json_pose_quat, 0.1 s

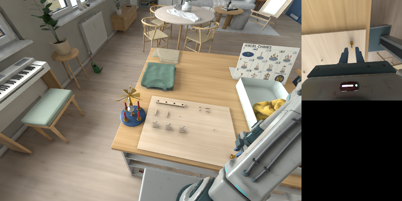R 342 -233 84, 0 0 -100, -100 3 0, 22. Base. Head 10 48. Camera 1 164 784, 66 12 -74, 17 -99 0
{"arm": {"position": [0.342, -0.233, 0.084], "rotation": [0.001, -0.695, 0.719, 0.001], "gripper": 0.022}, "base": [0.000, 0.000, 0.000], "head": [0.173, 0.839]}

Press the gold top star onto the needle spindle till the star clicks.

{}
